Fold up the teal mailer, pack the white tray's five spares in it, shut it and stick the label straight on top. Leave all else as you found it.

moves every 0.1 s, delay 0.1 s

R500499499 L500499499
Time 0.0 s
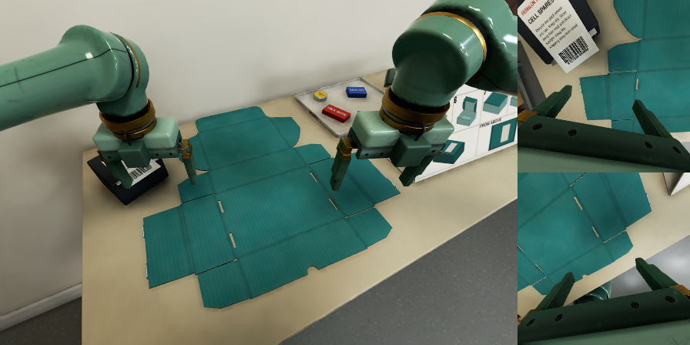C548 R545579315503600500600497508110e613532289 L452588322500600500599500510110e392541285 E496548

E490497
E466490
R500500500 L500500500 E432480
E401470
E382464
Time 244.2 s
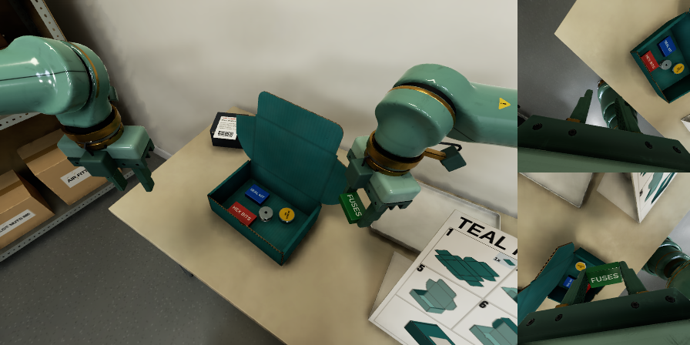C550 R540597310498600496521497402055e612542291 L441591318499600503600501499040e379531282 E500550

R471519510500482500500
R472519511501481500500
R472518512501482500500
R472518512501482500500
R472519511501482500500
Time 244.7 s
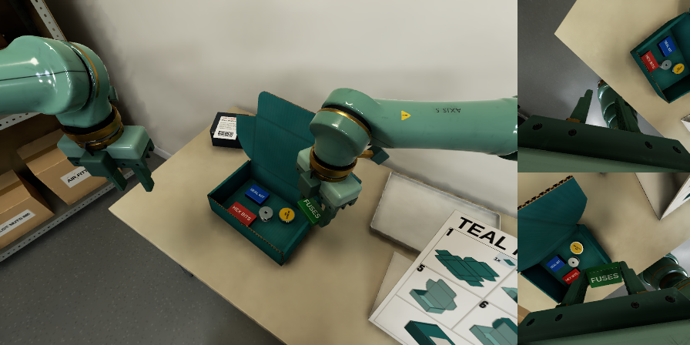C550 R525607315500600496550496413055e599545300 L441591318499600503600501499040e379531282 E500550

R472520511501482500500
R472521512501482500500
R473523513501482499500
R478530511501485499500
R484538508501489500500
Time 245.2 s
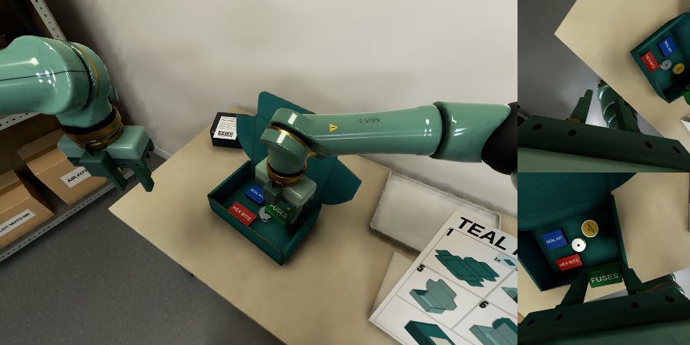C550 R509621322503600497577496436055e578551307 L441591318499600503600501499040e380531282 E500550

R492544504501494501500
R498545501
R501543500
R502539499e496527493
R502531500
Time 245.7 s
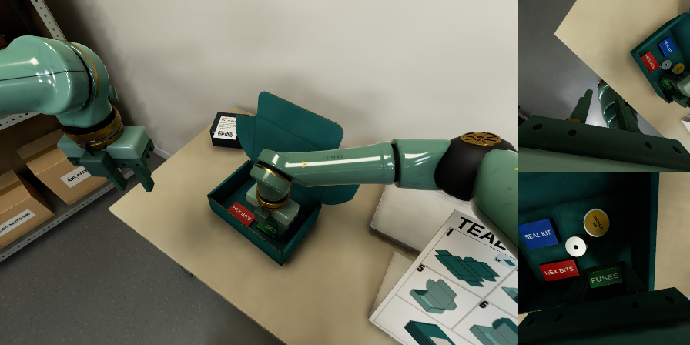C550 R506642323503600497580496440055e573562305 L441591318499600503600501499040e379531282 E500550

R502522500
R501513501
R500506500
R500502500
hold
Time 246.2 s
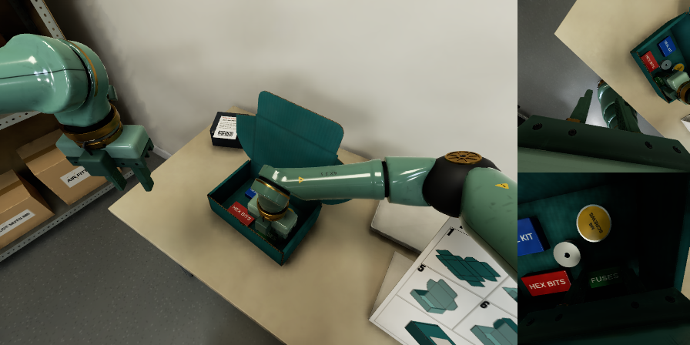C550 R507651323503600498580497440055e572569303 L441590317499600503600501499040e379531282 E500550

hold
R501500499
hold
hold
R500499500500500500514
R500499500500500500511
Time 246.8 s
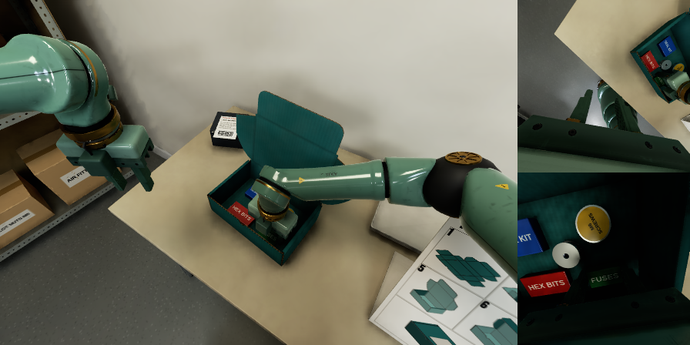C550 R507651323503600498580497440055e572569303 L441590317499600503600501499040e379531282 E500550

hold
hold
R500498499
R500490500
R500479501
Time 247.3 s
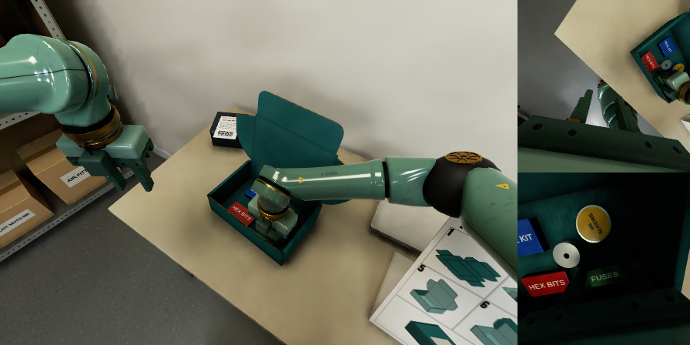C550 R507650323503600498580497440066e572568303 L441590317499600503600501499040e379531282 E500550

R500467501
R501458500
R501454500
R502455499
R509458496499504501500
